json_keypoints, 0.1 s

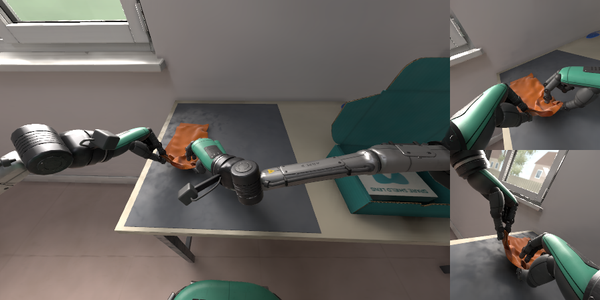R 467 118 31, 27 45 -85, 79 40 46, 17, tips 15 30 124, 23 63 125, 6 62 125, -10 40 66, -21 39 59. L 458 198 61, 10 -39 -92, -99 8 -14, 0, tips 15 -39 126, 17 -53 126, 7 -45 62, -10 -43 56, -22 -42 51. Base. Head 3 34. Camera 191 5 394, 67 5 -74, 6 -100 -1
{"right": {"points": [433.9, 64.0, 133.6, 452.1, 110.1, 22.8, 481.3, 125.0, 39.9], "thumb": [15.2, 30.3, 124.3], "index": [23.3, 62.6, 125.1], "middle": [6.0, 61.9, 125.1], "ring": [-9.9, 40.2, 66.1], "little": [-20.9, 39.5, 59.5]}, "left": {"points": [446.5, 244.8, 170.8, 448.0, 199.1, 59.4, 467.8, 197.5, 62.2], "thumb": [15.0, -39.3, 126.2], "index": [17.0, -52.8, 126.0], "middle": [6.6, -45.2, 62.4], "ring": [-10.0, -43.0, 55.8], "little": [-21.9, -41.9, 50.9]}, "base": [0.0, 0.0, 0.000], "head": [0.058, 0.594]}

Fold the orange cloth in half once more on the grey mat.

{"right": {"points": [432.2, 62.1, 133.3, 453.3, 109.6, 24.1, 476.9, 121.6, 38.0], "thumb": [15.2, 34.3, 124.3], "index": [23.3, 58.6, 125.1], "middle": [6.0, 57.4, 125.1], "ring": [-10.0, 40.4, 66.7], "little": [-20.6, 39.5, 59.5]}, "left": {"thumb": [16.3, -58.1, 119.9], "index": [19.3, -36.3, 120.1], "middle": [6.6, -44.4, 63.1], "ring": [-10.1, -43.3, 55.7], "little": [-21.5, -41.9, 50.8]}, "head": [0.060, 0.593]}
